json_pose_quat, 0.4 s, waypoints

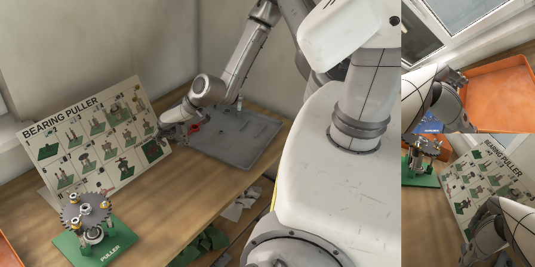R 520 -311 127, 1 -1 -100, 92 40 1, 18, tips 16 26 123, 17 75 123, 7 47 80, -11 43 71. L 595 374 342, 0 0 -100, -99 -11 0, 104, tips 9 10 133, 25 -112 135, 6 -113 135, -11 -113 131. Base. Camera 88 408 854, 33 -70 -63, -91 -42 0
{"right": {"position": [0.520, -0.311, 0.127], "rotation": [0.008, 0.549, 0.835, 0.001], "gripper": 0.018, "thumb": [0.016, 0.026, 0.123], "index": [0.017, 0.075, 0.123], "middle": [0.007, 0.047, 0.080], "ring": [-0.011, 0.043, 0.071]}, "left": {"position": [0.595, 0.374, 0.342], "rotation": [0.001, 0.745, -0.667, -0.002], "gripper": 0.104, "thumb": [0.009, 0.010, 0.133], "index": [0.025, -0.112, 0.135], "middle": [0.006, -0.113, 0.135], "ring": [-0.011, -0.113, 0.131]}, "base": [0.000, 0.000, 0.000]}

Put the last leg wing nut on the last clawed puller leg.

{"right": {"position": [0.549, -0.457, 0.096], "rotation": [0.007, 0.713, 0.701, -0.005], "index": [0.018, 0.075, 0.123], "middle": [0.007, 0.047, 0.079], "ring": [-0.011, 0.044, 0.071]}, "left": {"position": [0.596, 0.374, 0.342], "rotation": [0.000, 0.745, -0.667, -0.003]}}
